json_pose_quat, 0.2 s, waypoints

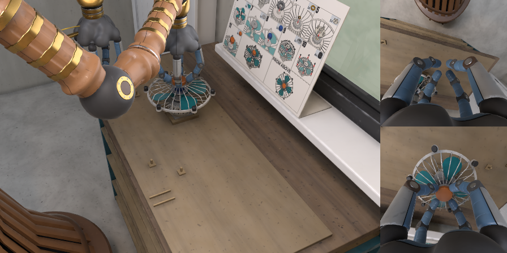R 630 37 160, 2 0 -100, 46 89 1, 44, tips 0 -31 178, 33 0 178, -1 33 178, -30 0 178. L 415 130 190, 0 0 -100, -87 49 0, 24, tips 0 22 179, 22 0 179, -1 -22 179, -22 0 179. Base. Camera 230 -881 819, 33 68 -65, 90 -43 0
{"right": {"position": [0.630, 0.037, 0.160], "rotation": [0.009, 0.234, 0.972, 0.002], "gripper": 0.044, "thumb": [0.000, -0.031, 0.178], "index": [0.033, 0.000, 0.178], "middle": [-0.001, 0.033, 0.178], "ring": [-0.030, 0.000, 0.178]}, "left": {"position": [0.415, 0.130, 0.190], "rotation": [0.001, -0.506, 0.863, 0.000], "gripper": 0.024, "thumb": [0.000, 0.022, 0.179], "index": [0.022, 0.000, 0.179], "middle": [-0.001, -0.022, 0.179], "ring": [-0.022, 0.000, 0.179]}, "base": [0.000, 0.000, 0.000]}

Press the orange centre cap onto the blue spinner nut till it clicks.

{"right": {"position": [0.629, 0.037, 0.167], "gripper": 0.056, "thumb": [0.000, -0.037, 0.178], "index": [0.038, 0.001, 0.179], "middle": [-0.001, 0.039, 0.178], "ring": [-0.037, 0.000, 0.179]}}
